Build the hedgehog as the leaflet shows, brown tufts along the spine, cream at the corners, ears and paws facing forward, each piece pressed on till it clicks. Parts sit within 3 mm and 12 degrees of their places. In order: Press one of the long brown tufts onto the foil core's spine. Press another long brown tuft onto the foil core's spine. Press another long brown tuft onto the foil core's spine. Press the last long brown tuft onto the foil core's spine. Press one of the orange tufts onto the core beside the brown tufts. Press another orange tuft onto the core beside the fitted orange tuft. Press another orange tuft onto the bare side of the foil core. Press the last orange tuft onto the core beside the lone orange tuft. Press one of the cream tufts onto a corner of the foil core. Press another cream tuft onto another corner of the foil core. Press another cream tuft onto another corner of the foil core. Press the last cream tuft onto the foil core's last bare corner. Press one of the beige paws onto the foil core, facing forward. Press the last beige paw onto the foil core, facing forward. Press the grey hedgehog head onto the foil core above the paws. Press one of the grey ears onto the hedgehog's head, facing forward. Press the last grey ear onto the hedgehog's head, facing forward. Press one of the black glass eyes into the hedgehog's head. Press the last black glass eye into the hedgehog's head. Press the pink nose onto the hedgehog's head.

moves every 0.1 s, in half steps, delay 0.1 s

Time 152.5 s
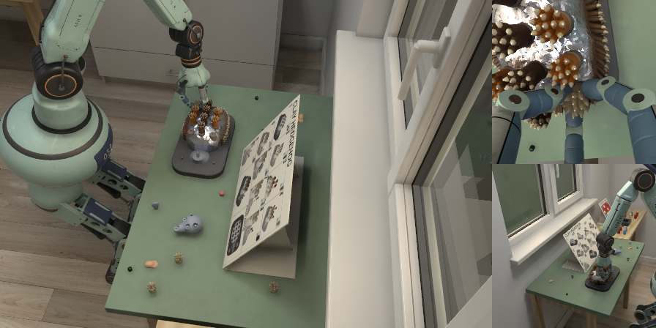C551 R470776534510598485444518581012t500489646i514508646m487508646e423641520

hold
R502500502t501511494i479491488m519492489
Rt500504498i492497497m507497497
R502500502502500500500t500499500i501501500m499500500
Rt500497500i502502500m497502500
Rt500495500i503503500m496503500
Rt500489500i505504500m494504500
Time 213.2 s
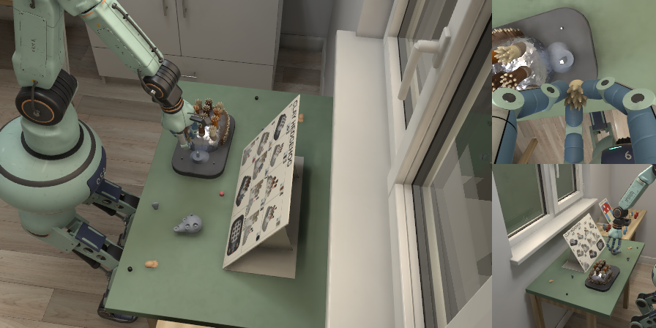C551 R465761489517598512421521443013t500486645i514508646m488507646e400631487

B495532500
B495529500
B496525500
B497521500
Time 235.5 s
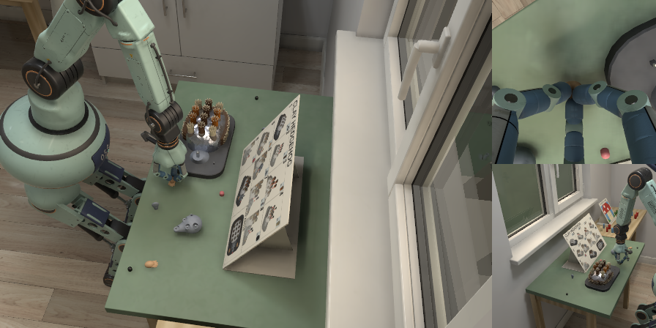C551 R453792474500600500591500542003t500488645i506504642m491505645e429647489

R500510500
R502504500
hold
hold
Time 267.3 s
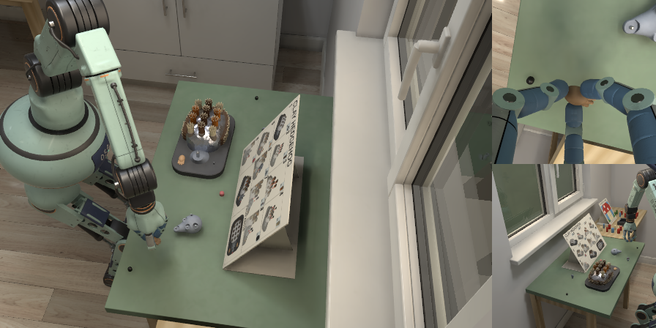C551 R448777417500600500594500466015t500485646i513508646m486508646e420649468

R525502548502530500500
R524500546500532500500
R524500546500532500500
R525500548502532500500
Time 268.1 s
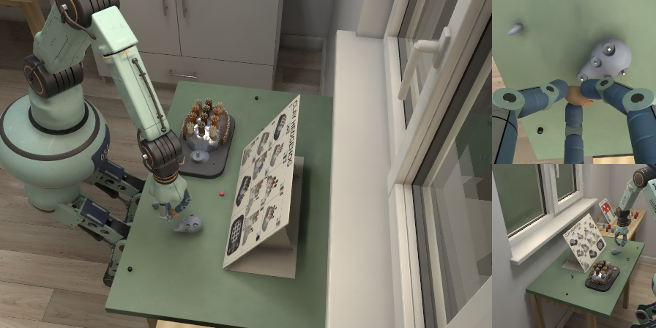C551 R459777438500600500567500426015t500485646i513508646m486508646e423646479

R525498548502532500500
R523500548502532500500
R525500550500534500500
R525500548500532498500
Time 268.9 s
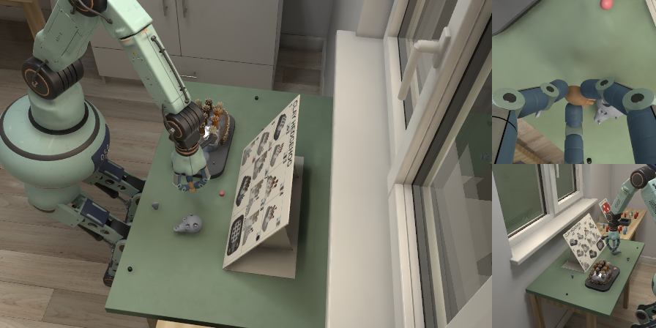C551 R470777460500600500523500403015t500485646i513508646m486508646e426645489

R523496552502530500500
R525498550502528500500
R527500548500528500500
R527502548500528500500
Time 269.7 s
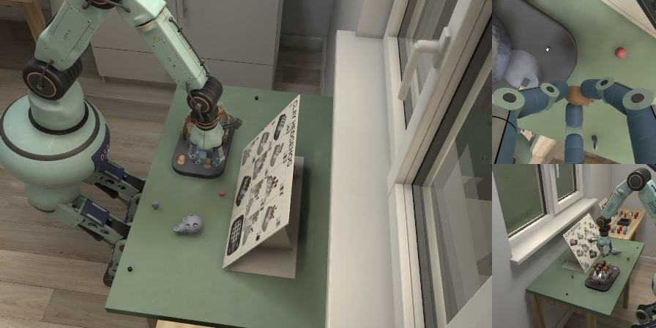C551 R480778482500600500482500402015t500485646i514508646m486508646e430646497

R509534535500512500500
R502536524
R499532512
R499522506
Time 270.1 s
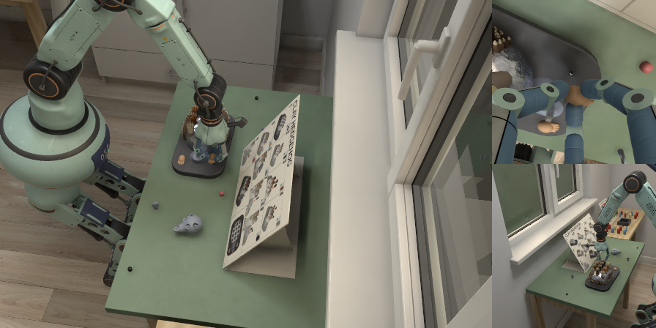C551 R482784489500600500474500403015t500486646i514508646m486508646e435650499

R498514504
hold
hold
hold
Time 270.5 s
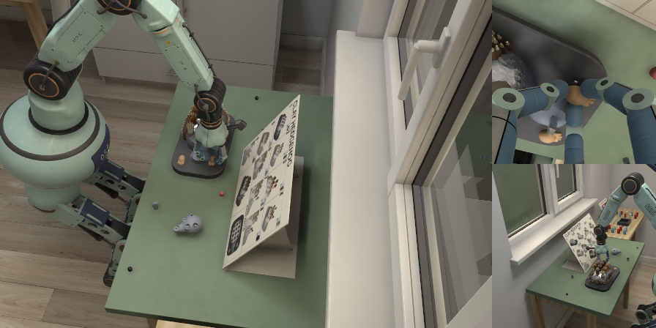C551 R482787490500600500475500403015t500486646i514508646m486508646e436651499

R502504500
R504508500
R504508500
R504508500
R502508500
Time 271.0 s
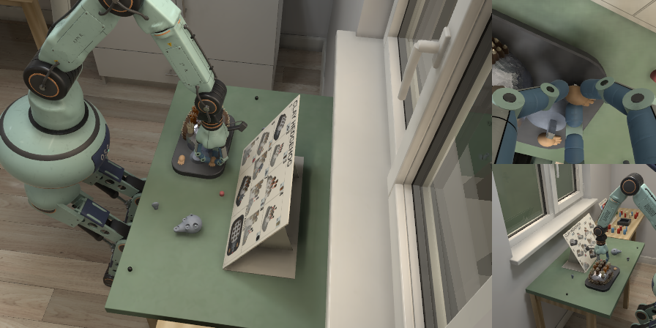C551 R482788490500600500475500403015t500486646i514508646m486508646e438652498

R502506500
R500504500
hold
hold
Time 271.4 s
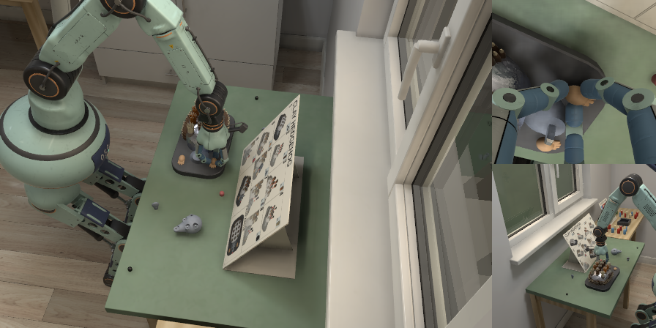C551 R483790490500600500475500403015t500486646i514508646m486508646e438653498

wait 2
R500502500
R500504500
R500504500m509495496
R500504500
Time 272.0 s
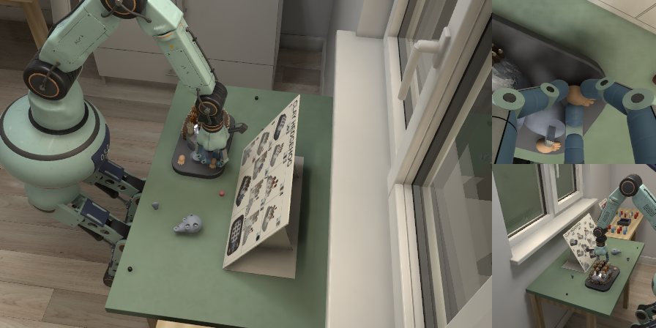C551 R483790490500600500475500403015t500486646i514508646m486508646e439653498

R500504500
R500504500
R500504500
R500504500
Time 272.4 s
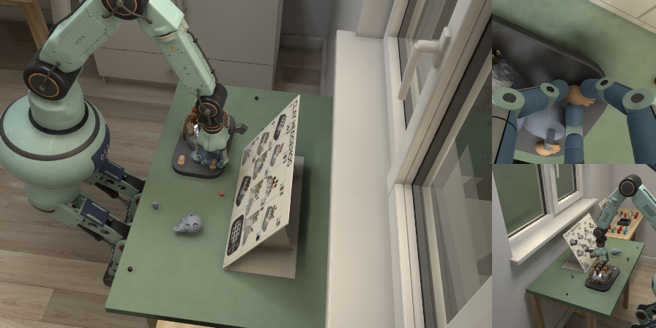C551 R483791490500600500475500403015t500485646i514508646m486508647e439654498

R500504502
R500504500
R500506500
R500506500
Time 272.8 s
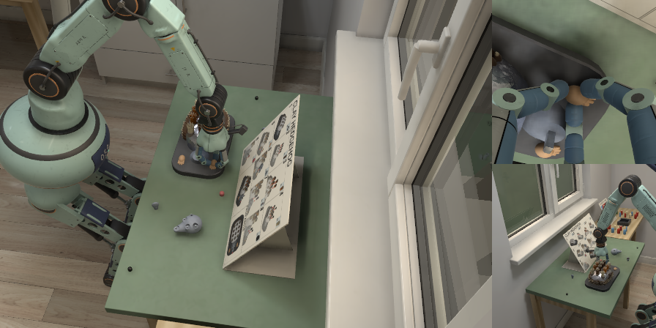C551 R483792490500600500475500403015t500486646i514508646m487508646e440654498

R500508500
R500500500
hold
hold
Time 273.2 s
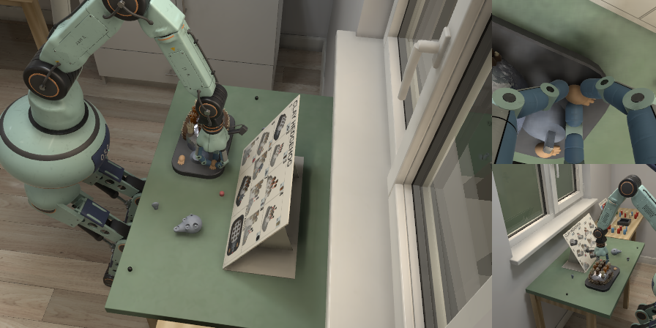C551 R483792490500600500475500403015t500485646i514508646m487508646e440654498

hold
hold
hold
hold
R500498500
hold
hold
R500496500
hold
hold
hold
Rt500505498i492497496m509495495
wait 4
Rt500503499i496499499m505498498
R500496500t500499500i499500500m501500500
Rt500498500i502501500m498501500
Rt500496500i503502500m497502500
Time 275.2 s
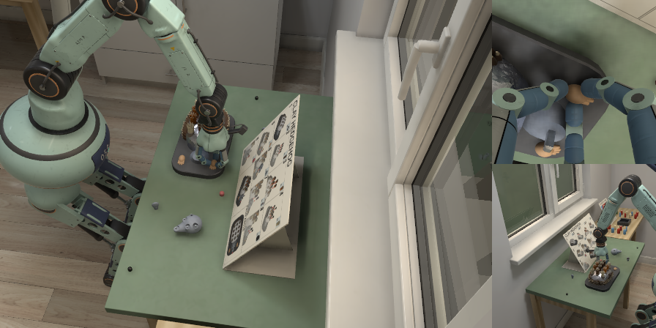C551 R483791490500600500475500403017t500484647i515508647m486509647e439654498

Rt500496500i504502500m497502500
Ri502501500m497502500
Rt500498500
Ri501500500
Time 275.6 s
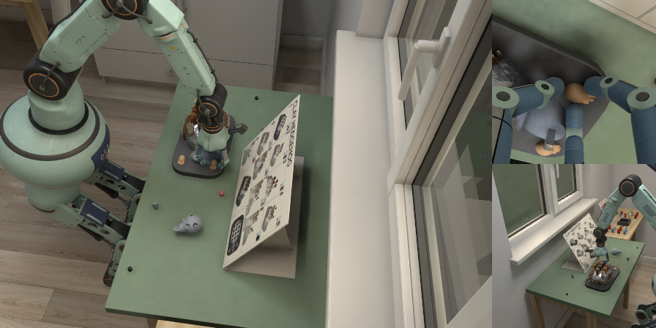C551 R483791490500600500475500403025t500480647i518510646m482511647e439654498

R500498500t500499500m499500500
R500494500
R500484498
R500474496
R499466494
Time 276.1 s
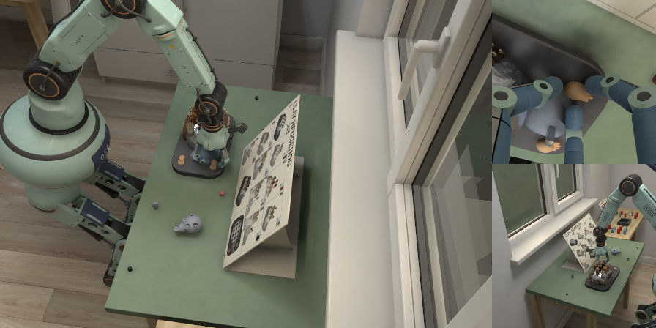C551 R483788490500600500475500403027t500479647i519510647m481511647e437652498

R499458490
R496458478502504500500
R488466463502506498500
R483480451504512496500t500497500i502502500m498501500
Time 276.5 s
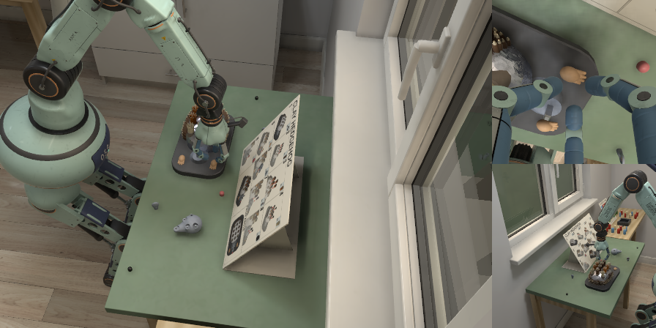C551 R482780486501600501473501404027t500479647i519510647m481511647e431647497

R481492448508518495500
R481494448507522493500t500495500i504503500m496502500
R481494448507524491500t500497500
R481496446509526491500t500495500i505503500m495503500
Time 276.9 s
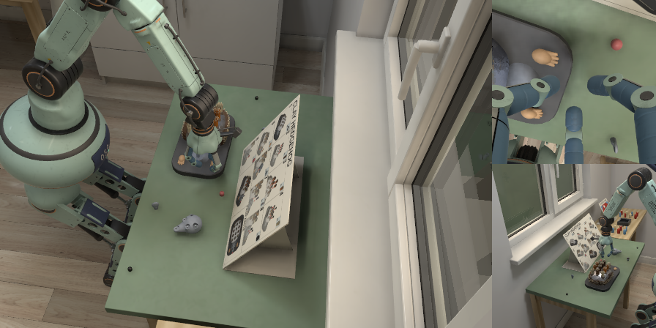C551 R478777475506600506460508409034t500475647i521513647m478512647e427645492

R481498446509526491500
R483498445509528491500t500495500i505502500m495503500
R483496445511528491500
R483496445511528491500t500495500i504502500m496503500
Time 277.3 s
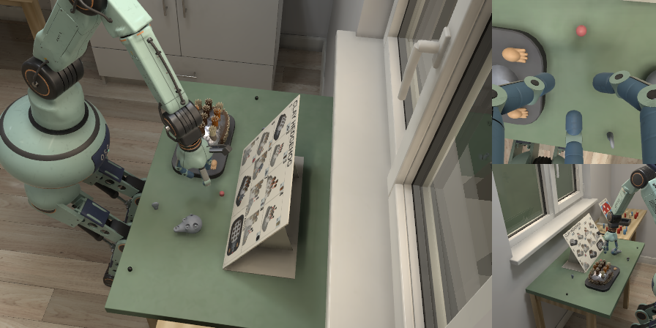C551 R474777463515598511443518420045t500469647i526515647m473515647e424645485

R483496445511530491500i503502500
R481496446511530491500t500495500i505503500m496502500
R481498448509528489500
R483504449509526489500t500495500i505503500m495502500
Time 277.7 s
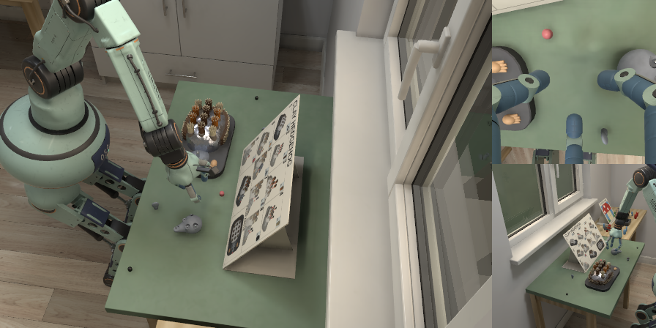C551 R470776451525596516428529437056t500464647i531518647m469518647e421645479

R483512449509526491500
R483520451509526493500t500497500m497502500
R482528456509526493500
R484532463507524491500
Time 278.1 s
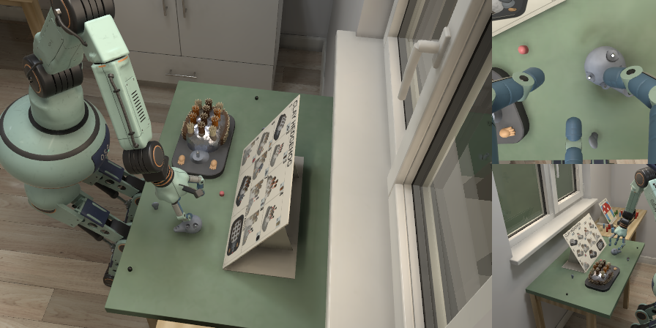C551 R467779440535592517420538455064t500460647i535520647m465520647e421649470

R487530473505520493500
R492522481504514496500
R497514488502506498500
R497508494
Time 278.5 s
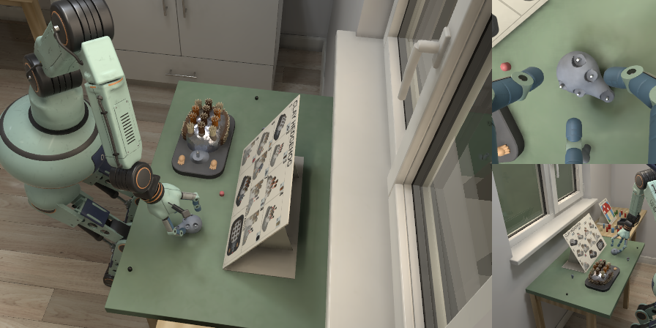C551 R465784434541590516416544467065t500459647i535520647m465520647e421653464

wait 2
R500500500
hold
R500502500
R502506500
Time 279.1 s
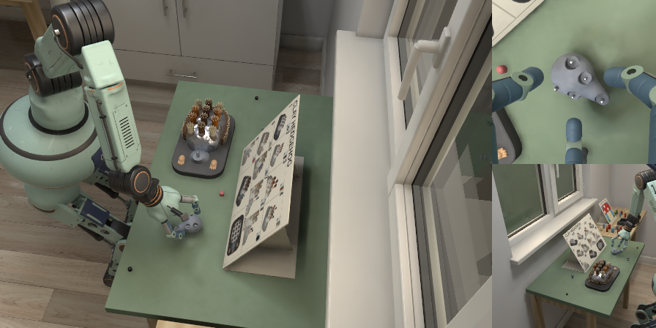C551 R465785434541590516416544467065t500459647i535520647m465520647e421654463

R508514501t500501500i499500500m501500500
R513524505
R515530507t500503500i497498500m504498499
R517532506t500501500i499499500m501499500
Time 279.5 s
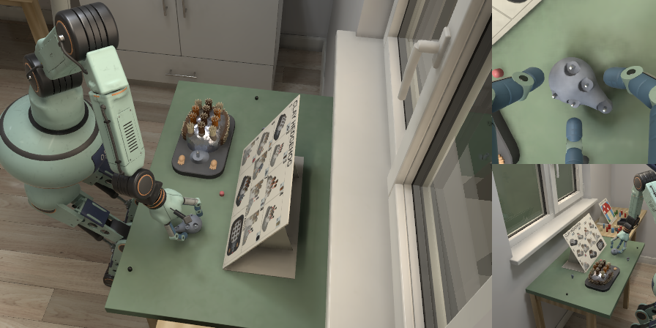C551 R467790435541590516416544467063t500461647i534520647m466520647e424657462

R515528505t500501500
R508518501
R504510502
hold
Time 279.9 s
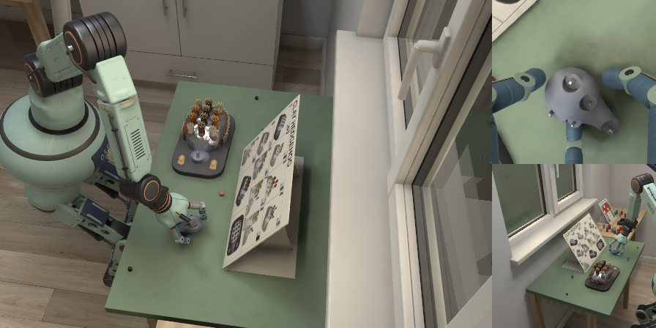C551 R469794435541590516416544467061t500461647i533519647m466519647e427660460

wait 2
Rt500505500i495498500m505497500
hold
Rt500505500i495497500m505497500
Rt500505500i496497500m505497500
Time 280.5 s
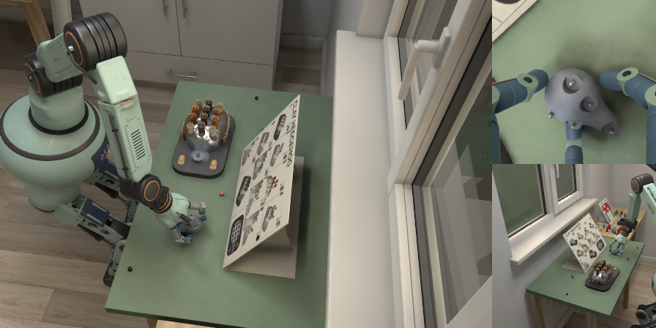C551 R469794435541590516416544467053t500465647i529517647m470517647e427660460

Rt500501500i496497500m505497500
Rt500501500i499500500m502499500
Rt500509498i490495497m510494496
Rt500517494i481489492m519489491
Rt500522491i475485487m526485486
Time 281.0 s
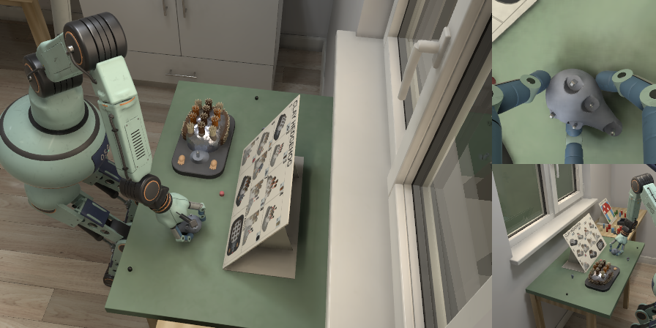C551 R469794435541590516416544467047t500468647i527516647m473516647e427660460

Rt500520492m525485487
Rm524485488
hold
Ri475486488
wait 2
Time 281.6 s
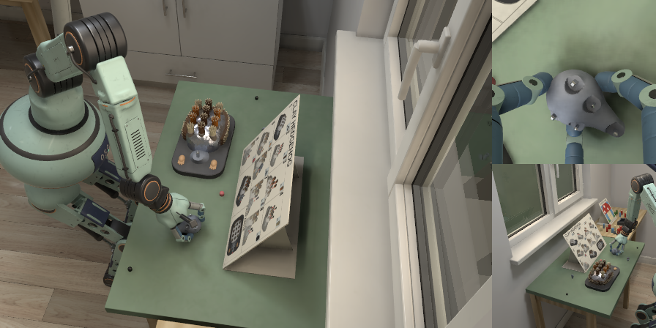C551 R469794435541590516416544467045t500469646i527515646m474515646e427660460

R502492502
R502484504500498500500
R500472504500492500500
R499460506500486500500
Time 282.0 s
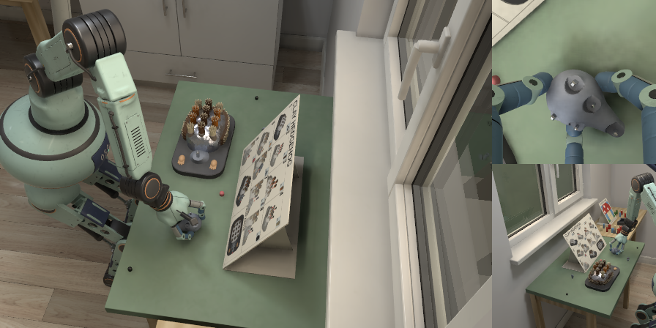C551 R470791436540590517417544465045t500469646i527515646m474515646e426658462

R499446508500480500500
R501434510500476500500
R502434522500472500500
R501444536500470500500
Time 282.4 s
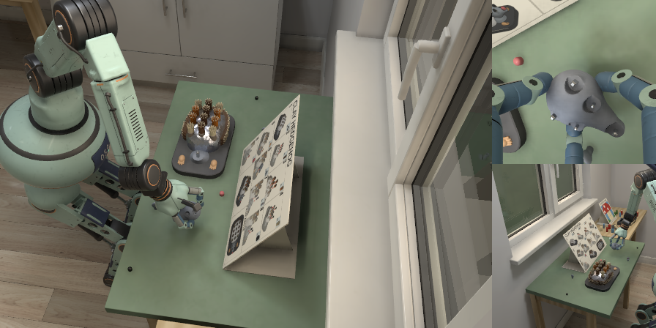C551 R469778439537590523425544451045t500469646i527515646m474515646e421651468

R501464552502470500500
R502482564502468500500
R502492568500468500500
R503496570500468500500
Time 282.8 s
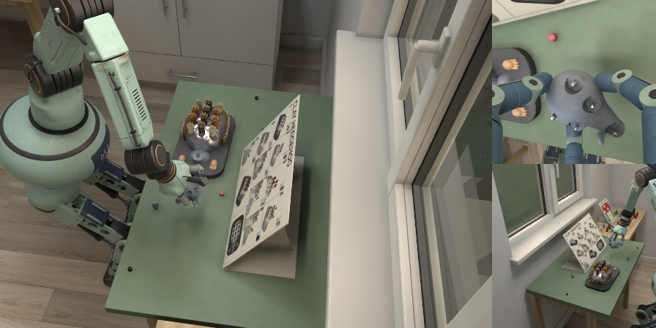C551 R470773453531590531439544434045t500469646i527515646m474515646e420646475

R503498570500468500500
R501498570502468500500
R499496570502468498500
R499496570500470498500
